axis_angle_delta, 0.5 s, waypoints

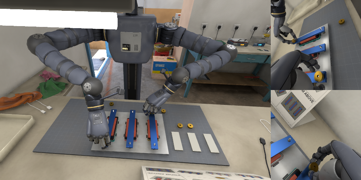R 617 -65 63, 1 0 -100, 95 31 1, 16, tips 15 30 124, 24 59 125, 7 62 126, -10 40 60, -21 40 55. L 441 135 64, 0 -1 -100, -42 91 0, 38, tips 15 -20 124, 24 -73 126, 6 -74 125, -10 -41 65, -21 -39 59. Base. Camera 899 58 533, -80 -2 -60, -4 100 2

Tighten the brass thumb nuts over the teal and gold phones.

right position: 0.0 0.0 0.0; rotation: 0.00 0.01 -1.00 23.9; gripper: 0.1; thumb: 0.3 2.7 -1.1; index: -0.3 -1.2 -0.5; middle: -0.2 -1.7 -0.8; ring: -0.1 0.2 -0.4; little: 0.0 0.1 -0.2
left position: -0.1 0.0 0.0; rotation: 0.48 -0.20 -0.85 0.1; gripper: 3.8; thumb: 0.1 0.0 0.0; index: 0.0 0.0 0.0; middle: 0.0 0.0 0.0; ring: 0.0 0.0 0.0; little: 0.0 0.0 -0.1
base: 0.0 0.0 0.0
